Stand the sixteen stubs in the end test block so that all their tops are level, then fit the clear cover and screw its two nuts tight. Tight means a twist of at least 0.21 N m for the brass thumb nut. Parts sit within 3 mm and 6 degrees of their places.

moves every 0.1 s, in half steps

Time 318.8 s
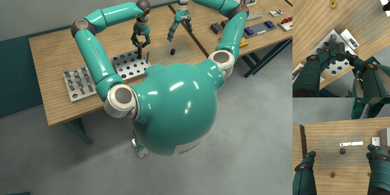C563 R569682446513594469408500461126t500425646i512574647m488574647e630633436 L509687429500600499594500465017t500517645i512486646m488481647e449627384

L498512499
hold
hold
hold
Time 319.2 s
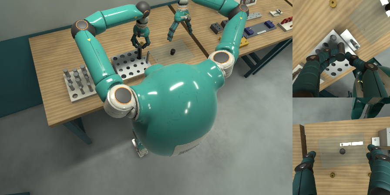C563 R569681446513594469408500461126t500425646i512574647m488574647e630633436 L509689429500600500594500465017t500517645i512486646m488481647e448628385

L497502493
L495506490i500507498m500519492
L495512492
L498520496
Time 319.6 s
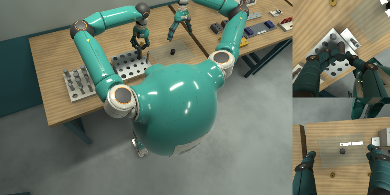C563 R569681446513594469408500461126t500425646i512574647m488574647e630633436 L508690427500600500594500465016t500517645i512486645m488481647e447628384

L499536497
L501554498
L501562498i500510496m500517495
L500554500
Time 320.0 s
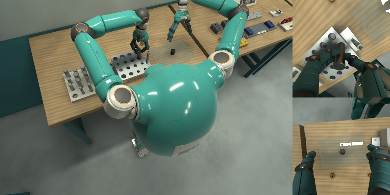C563 R569682446514594468408500461126t500425646i512574647m488574647e630634436 L508696427500600500594500465013t500514644i512490645m488478646e447633384

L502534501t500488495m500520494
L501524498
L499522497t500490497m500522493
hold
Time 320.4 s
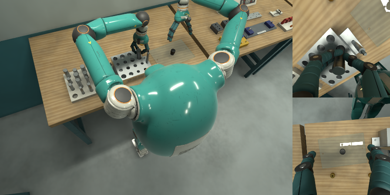C563 R569682446513594468408500461126t500425646i512574647m488574647e630633436 L509701427500600500594500465008t500512643i512496642m488477647e447635385

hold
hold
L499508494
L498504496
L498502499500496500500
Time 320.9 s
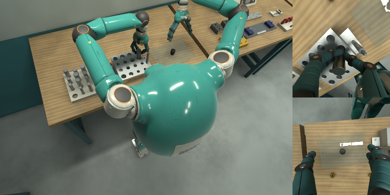C563 R569682446513594468408500461126t500425646i512574647m488574647e630634436 L509700427500600500594500465008t500513643i512496642m488478647e447635385

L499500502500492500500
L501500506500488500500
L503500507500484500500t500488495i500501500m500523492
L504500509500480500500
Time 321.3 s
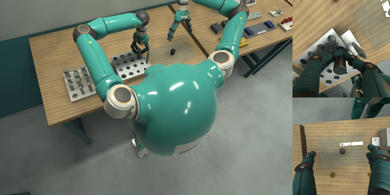C563 R569681446513594469408500461126t500425646i512574647m488574647e630633436 L509701429500600500597500475009t500514644i512496642m488479647e448635385

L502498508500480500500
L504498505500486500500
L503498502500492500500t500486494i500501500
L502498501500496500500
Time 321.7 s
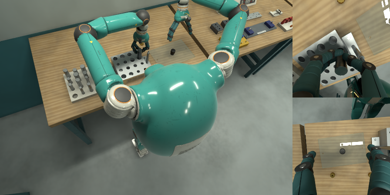C563 R569681446513594469408500461126t500425646i512574647m488574647e630633436 L509701430500600500599500484004t500511643i512497642m488482647e449634386

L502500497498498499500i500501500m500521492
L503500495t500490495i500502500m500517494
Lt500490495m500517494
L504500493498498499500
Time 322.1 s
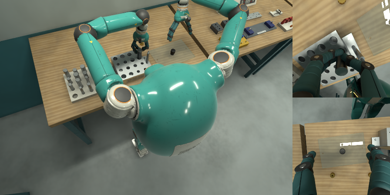C563 R569681447513594469408500461126t500425646i512574647m488574647e630633436 L509700430500600500599500486000t500507642i512497642m488483647e449634386

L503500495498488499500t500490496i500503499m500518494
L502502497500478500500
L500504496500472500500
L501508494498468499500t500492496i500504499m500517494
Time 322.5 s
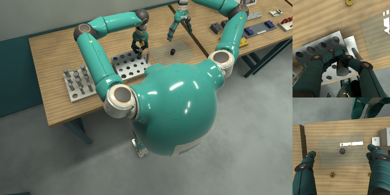C563 R569682447513594468408500461126t500425646i512574647m488574647e630633436 L508701431500600501600500503000t500503641i512496643m488486647e449634386

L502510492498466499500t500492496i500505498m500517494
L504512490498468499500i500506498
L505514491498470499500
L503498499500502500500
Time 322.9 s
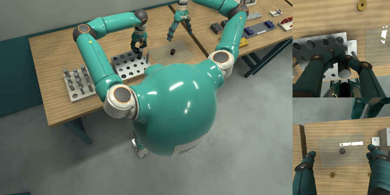C563 R569682446514594468408500461126t500425646i512574647m488574647e630633436 L506701432499600501597500524000t500502641i512496643m488491645e448634385

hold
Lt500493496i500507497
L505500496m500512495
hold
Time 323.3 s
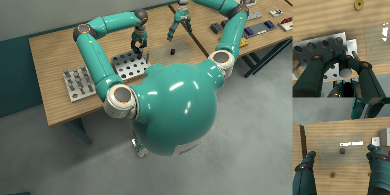C563 R569681446513594469408500461126t500425646i512574647m488574647e630633436 L507701432499600501598501518000t500502641i512496643m488492646e448634385

hold
hold
L503500499t500497498i500503499m500508496
L503498502t500510502i500492501m500496499
L503494502t500520504i500483503m500485501
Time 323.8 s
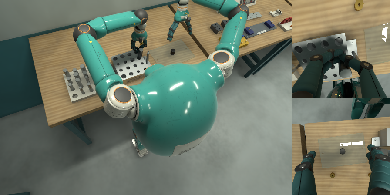C563 R569681446513594469408500461126t500425646i512574647m488574647e630633436 L507700432499600501598500518000t500506642i512494644m488491645e448634386

L502482501498502499500t500521504i500483503m500484501
L500470500500506500500t500517503i500484502m500483501
L500468500500516500500i500491501m500491500
L498474499499526502500m500497500
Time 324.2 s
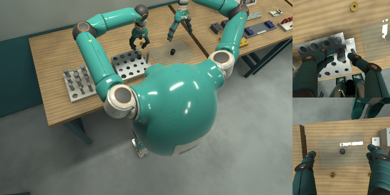C563 R569681446513594469408500461126t500425646i512574647m488574647e630633436 L507695432500600501600500509033t500525645i512476646m488474646e449631385

L497480501499530502500
L500482500500528500500
L501486498500524500500
L501490494500522500500
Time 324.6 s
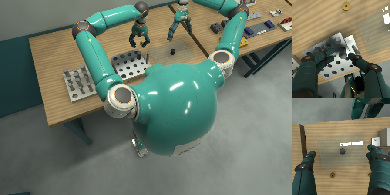C563 R569682446513594469408500461126t500425646i512574647m488574647e630633436 L507691432499600501599501489034t500526646i512475646m488474646e449630385

L503492488500526500500
L506490483500530500500
L506490483500528500500
L505492484498524499500
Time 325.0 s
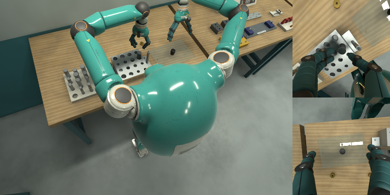C563 R569681446513594469408500461126t500425646i512574647m488574647e630633436 L508689429500600501595501469034t500526646i512475646m488474646e448629384

L503496488497516501500
L501500494499510502500
L501500498
hold
hold
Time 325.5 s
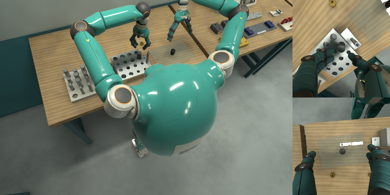C563 R569682446513594469408500461126t500425646i512574647m488574647e630633436 L508688427499600501593501462034t500526646i512475646m488474646e447629384

L477496488t500498500i500501500
L452490475t500492498i500505499m500505499
L430484461t500498500i500501500m500501500
L417480451t500492498i500506499m500506499
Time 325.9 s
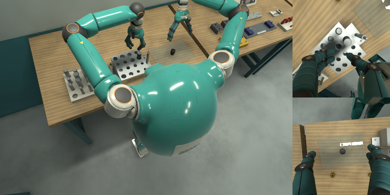C563 R569682446513594468408500461126t500425646i512574647m488574647e630633436 L499686422499600501593501463027t500521645i512478646m488477646e439628378

L409480446t500502501i500500501m500501501
L407482445498502499500t500497500i500503500m500502500
L406484447t500504501i500499501m500499501e436488413
L403486445i500499500e443486406
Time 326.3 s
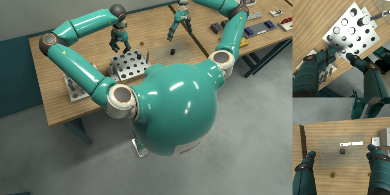C563 R569682446513594468408500461126t500425646i512574647m488574647e630633436 L481683412500600501592500462024t500520645i512479646m488478646e423626360

L402486442
L403486440
L405490444
L406490447
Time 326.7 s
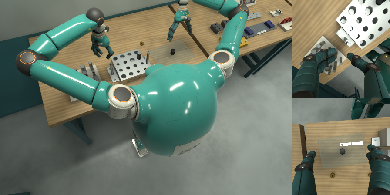C563 R569682446513594468408500461126t500425646i512574647m488574647e630633436 L457680398500600501592500462028t500523645i512478647m488478647e413624338

L408492448
L408496448
L408504448
L408510448
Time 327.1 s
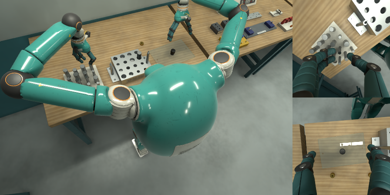C563 R569682446513594468408500461126t500425646i512574647m488574647e630633436 L437679387500600501592500462028t500523645i512478647m488478647e409624317

L416522450499502502500
L429534459
L456552475
L481568488e500504488
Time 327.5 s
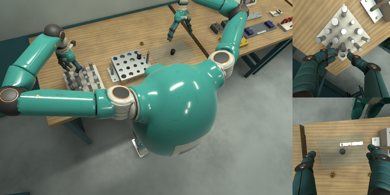C563 R569681446513594469408500461126t500425646i512574647m488574647e630633436 L422686378500600500592500461028t500523645i512478647m488478647e410624304

L495574497
L500566500
L501552498
L500530500
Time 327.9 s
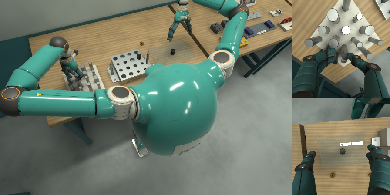C563 R569682446513594468408500461126t500425646i512574647m488574647e630633436 L421700378499600500592501461028t500523645i512478647m488478647e409627305

L502514501
hold
hold
L498502499
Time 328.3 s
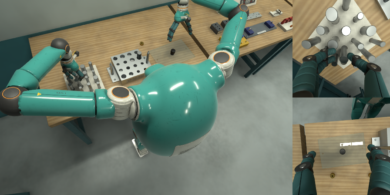C563 R569682446513594468408500461126t500425646i512574647m488574647e630633436 L421702378499600500592501461028t500524645i512479646m488478647e409627306

hold
L501496498i500498501
L503492495500498500500t500499500
L506492490500496500500
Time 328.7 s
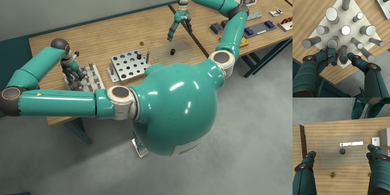C563 R569682446513594468408500461126t500425646i512574647m488574647e630633436 L421701377499600500592501461029t500524645i512478647m488478647e409627305

L511496486499494497500
L511502486
L507506488500496500500
L504508493
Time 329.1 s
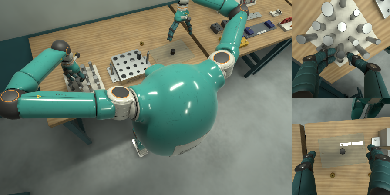C563 R569681446513594469408500461126t500425646i512574647m488574647e630633436 L423702375500600500594500465028t500523645i512478647m488478647e410626303

L502508497
L501506498
hold
L500502500
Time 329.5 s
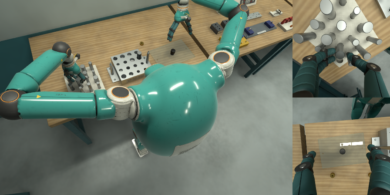C563 R569681446513594469408500461126t500425646i512574647m488574647e630633436 L424703374500600500594500465028t500523645i512478647m488478647e410626303

hold
hold
hold
L502506501t500495500i500505500m500505500
L503512502
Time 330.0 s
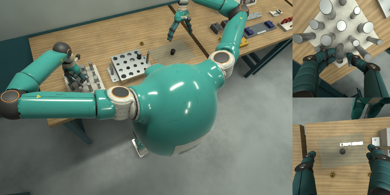C563 R569681446513594469408500461126t500425646i512574647m488574647e630633436 L424704374500600500594500465024t500521645i512479647m488479647e410627303

L502512501i500505500m500505500
Lt500495500i500501500m500505500
Lt500495500i500499500m500505500
L500500500t500498500m500501500
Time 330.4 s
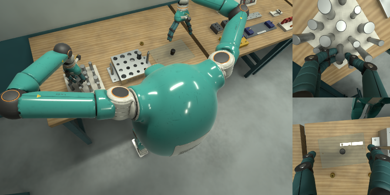C563 R569681446513594469408500461126t500425646i512574647m488574647e630633436 L424705374500600500594500465017t500517646i512481647m488483647e410627303

Lt500496498i500506498m500505498
Lt500490496i500511497m500510496
L500496500t500485493i500514495m500514494
L502476501i500512496
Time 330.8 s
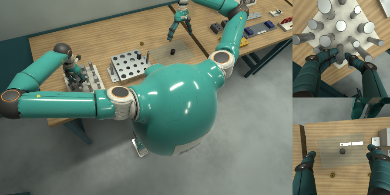C563 R569682446513594468408500461126t500425646i512574647m488574647e630633436 L424704374500600500594500465014t500516645i512484646m488484646e410627303

L501450503t500486494i500511497m500512496
L500422500t500485493i500512496
L500406500m500512496
L502408504
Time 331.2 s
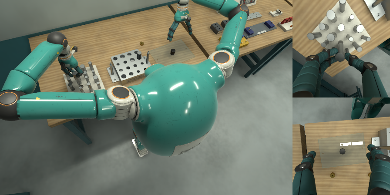C563 R569681446513594469408500461126t500425646i512574647m488574647e630633436 L424687374500600501594500465014t500515645i512484647m488484647e411623301

L510422514m500513495
L531440533
L554454554
L564468568e494498590
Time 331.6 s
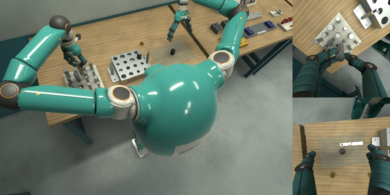C563 R569682446514594469408500461126t500425646i512574647m488574647e630633436 L432675383500600500594500465014t500515645i512484647m488485647e410622309

L567480574e498498598
L569490575e505502602
L571498575e511506601
L571502575e519506599
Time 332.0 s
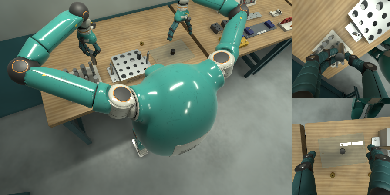C563 R569681446513594469408500461126t500425646i512574647m488574647e630633436 L448674399500600500594500465014t500515645i512484647m488485647e411623331

L570512576e526508598
L567514574e530508592
L567520570e534510587
L562526567e537514581
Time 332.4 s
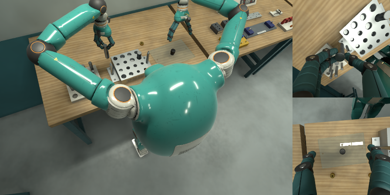C563 R569682446514594468408500461126t500425646i512574647m488574647e630634436 L463678415500600500594500465014t500515645i512484647m488485647e418625352

L558530562e539516571
L543536548
L530540531
L515534514
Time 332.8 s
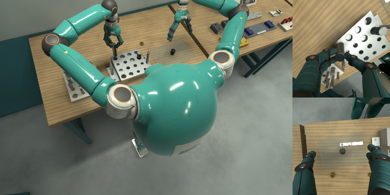C563 R569682446513594469408500461126t500425646i512574647m488574647e630633436 L471685424500600500594500465014t500515645i512483647m488485647e425629365

L504524505501500498500
hold
L499502497
hold
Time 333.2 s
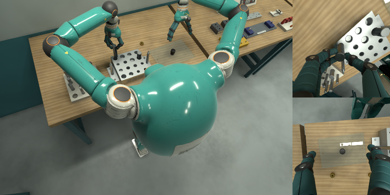C563 R569681446513594469408500461126t500425646i512574647m488574647e630633436 L472689424500600500594500465014t500515645i512483647m488485647e425631365

L500498500
L500498500
L496502495
L494506491
L495512492
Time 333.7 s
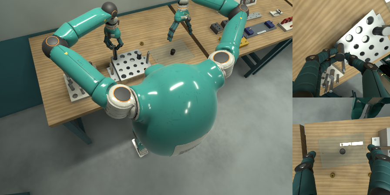C563 R569682446513594469408500461126t500425646i512574647m488574647e630633436 L471690423500600500594500465014t500515645i512483647m488485646e425631364

L499514494
L499518497
L498520499
L501530498
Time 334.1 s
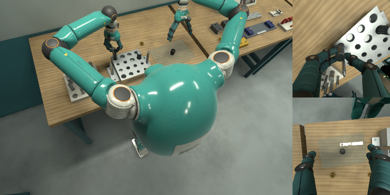C563 R569682446513594469408500461126t500425646i512574647m488574647e630633436 L470693423500600500594500465014t500515645i512483647m488485646e424633364

L504536498
L503536499
L501532498
L501522498
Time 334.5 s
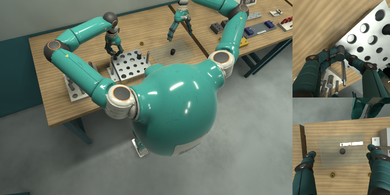C563 R569682446513594468408500461126t500425646i512574647m488574647e630633436 L471701422500600500594500465014t500515645i512483647m488485646e424638364

L500512500
L500506500
hold
hold
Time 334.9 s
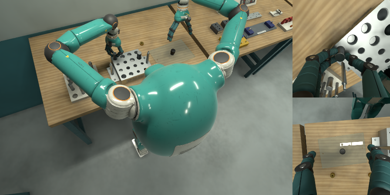C563 R569681446513594469408500461126t500425646i512574647m488574647e630633436 L471704422500600500594500465014t500515645i512484647m488485646e424638364

Lt500493498i500506498m500506498
L500500500t500499500i500500501m500500501
Lt500501500i500498500m500498500
L500494500t500502500i500497500m500497500
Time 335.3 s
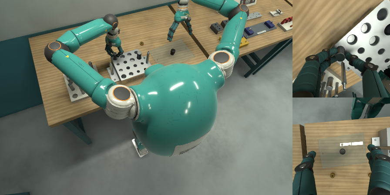C563 R569682446513594468408500461126t500425646i512574647m488574647e630633436 L471703422500600500594500465017t500517645i512482647m488483647e424638364

L498474499t500503499i500496499m500496499
L498448496t500505500i500496500m500495500
L496432488t500505500i500497500m500496500
L489428477
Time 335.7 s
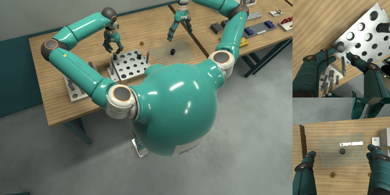C563 R569681446513594469408500461126t500425646i512574647m488574647e630633436 L470692421500600500594500465026t500522645i512478647m488479647e423634363

L473436453e477458453
L458450432
L449466415
L447480404
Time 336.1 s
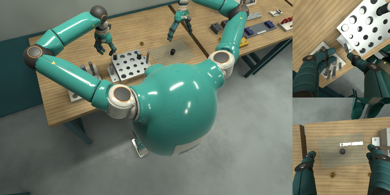C563 R569682446513594468408500461126t500425646i512574647m488574647e630633436 L461682405500600501594500465028t500523645i512478647m488478647e416627348

L448492405
L451498408
L449506407
L448514409
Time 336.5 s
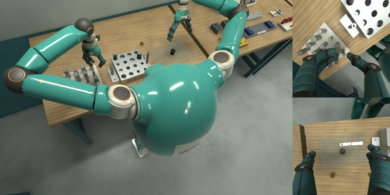C563 R569682446513594468408500461126t500425646i512574647m488574647e630633436 L451682387500600501594500465028t500523645i512478647m488478647e410625324

L450522413
L456530419
L468542441
L481554467
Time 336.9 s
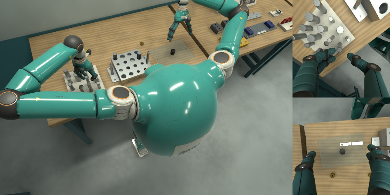C563 R569681446513594469408500461126t500425646i512574647m488574647e630633436 L441690369501600500594500465028t500523645i512478647m488478647e411623302

L491562488
L498562496
L501548498
L501530498
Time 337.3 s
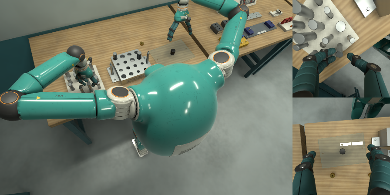C563 R569682446513594468408500461126t500425646i512574647m488574647e630633436 L440702368501600500594499465028t500523645i512478647m488478647e410626302

L500514500
L500504500
hold
hold
L499506502t500495500i500505500m500505500
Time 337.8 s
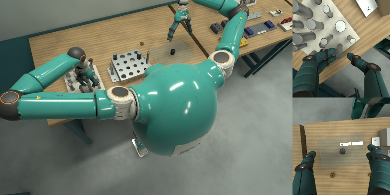C563 R569682446513594469408500461126t500425646i512574647m488574647e630633436 L440703368500600500594500465028t500523645i512478647m488478647e410627302

L498510503
L499510502i500505500m500505500
Lt500495500i500505500m500505500
L500502500t500495500i500505500m500505500
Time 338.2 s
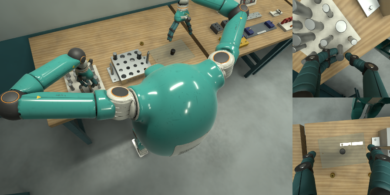C563 R569682446513594469408500461126t500425646i512574647m488574647e630633436 L440705368500600500594500465016t500517645i512484647m488484647e410627303

Li500505500m500505500
Lt500495500i500506500m500506500
Lt500497499i500503499m500503499
Lt500492496i500506497m500506497
Lt500487493i500510495m500510495
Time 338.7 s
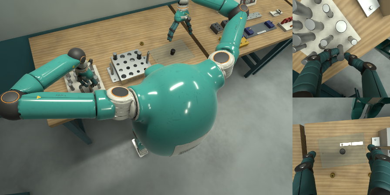C563 R569682446513594468408500461126t500425646i512574647m488574647e630633436 L440705369500600500594500465011t500515645i512486647m488487647e410627303

Lt500486494
Li500511496m500510496
L500496500m500510496
L501476498
